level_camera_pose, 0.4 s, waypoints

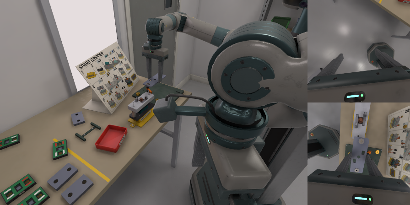R 2 435 825, -1 100 0, -83 0 56, 55. L 97 328 162, 0 100 0, -3 0 100, 128. Base. Camera 604, 0 59 81, 100 1 0
R501609456499600500417500556055 L524582290500600500497500600128 B500500500

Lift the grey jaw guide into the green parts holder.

R513630479500600500417500556045
